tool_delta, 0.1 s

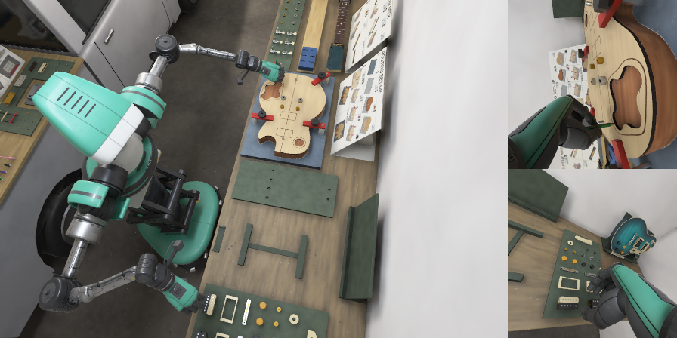R -280 1096 82, 0 100 1, 79 1 -61, 28, tips 15 25 124, 21 68 125, 4 69 125, -12 69 122, -27 71 109. L 40 1198 1059, 58 64 50, -66 2 75, 0, tips 20 -41 124, 20 -50 122, 5 -42 61, -12 -32 67, -22 -37 55. Base. Camera 1303, -7 90 43, 100 8 0

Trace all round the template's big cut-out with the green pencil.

R501500500500500500501t500500501i499500500m500500500r500501500l500501500 L502506503495502504501t507493498i501506497m503503503r501500495l501498497 B500500500
